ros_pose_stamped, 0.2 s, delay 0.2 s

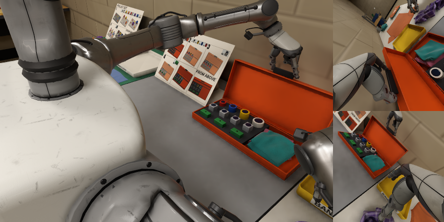R 515 -202 166, 0 0 -100, 92 40 0, 104, tips 9 -10 133, 26 111 135, 7 113 136, -11 43 71. L 836 116 229, 31 0 -95, -10 99 -3, 52, tips 11 -5 134, 16 -99 138, 7 -47 73, -11 -44 64. Base. Camera 29 -309 585, 45 69 -56, 84 -55 0
right_pose: {position: {x: 0.5147, y: -0.2021, z: 0.1657}, orientation: {x: 0.548, y: 0.836, z: 0.000, w: 0.001}}
right_gripper: {position: 0.1037}
right_thumb: {thumb_x: 0.0087, thumb_y: -0.0103, thumb_z: 0.1329}
right_index: {index_x: 0.0256, index_y: 0.1113, index_z: 0.1353}
right_middle: {middle_x: 0.0067, middle_y: 0.1126, middle_z: 0.1358}
right_ring: {ring_x: -0.0107, ring_y: 0.0432, ring_z: 0.0713}
left_pose: {position: {x: 0.8358, y: 0.1156, z: 0.2291}, orientation: {x: -0.054, y: 0.986, z: -0.006, w: 0.156}}
left_gripper: {position: 0.0517}
left_thumb: {thumb_x: 0.0111, thumb_y: -0.0052, thumb_z: 0.1344}
left_index: {index_x: 0.0160, index_y: -0.0991, index_z: 0.1377}
left_middle: {middle_x: 0.0069, middle_y: -0.0471, middle_z: 0.0727}
left_ring: {ring_x: -0.0110, ring_y: -0.0443, ring_z: 0.0643}
base: {forward: 0.0000, left: 0.0000, turn_left: 0.000}

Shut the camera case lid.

right_pose: {position: {x: 0.5148, y: -0.2022, z: 0.1657}, orientation: {x: 0.548, y: 0.836, z: 0.001, w: 0.000}}
right_thumb: {thumb_x: 0.0088, thumb_y: -0.0106, thumb_z: 0.1334}
right_index: {index_x: 0.0256, index_y: 0.1126, index_z: 0.1356}
right_middle: {middle_x: 0.0067, middle_y: 0.1127, middle_z: 0.1357}
left_pose: {position: {x: 0.8300, y: 0.1138, z: 0.2304}, orientation: {x: -0.053, y: 0.986, z: -0.006, w: 0.159}}
left_gripper: {position: 0.0367}
left_thumb: {thumb_x: 0.0111, thumb_y: -0.0194, thumb_z: 0.1344}
left_index: {index_x: 0.0160, index_y: -0.0933, index_z: 0.1386}
left_middle: {middle_x: 0.0069, middle_y: -0.0476, middle_z: 0.0687}
left_ring: {ring_x: -0.0111, ring_y: -0.0458, ring_z: 0.0603}
base: {forward: 0.0002, left: 0.0000, turn_left: 0.000}
